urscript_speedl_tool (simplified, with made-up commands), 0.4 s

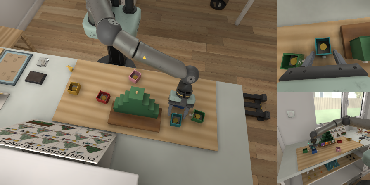R 199 786 282, -9 88 -46, -98 0 19, 63. Base. Camera 819, 2 89 46, 100 -2 0

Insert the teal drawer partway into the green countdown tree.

speedl(in_tool([-0.001, -0.001, 0.002, 0.00, 0.00, 0.00]), a=5)
rq_move(153)
set_base([0.000, 0.000, 0.000])
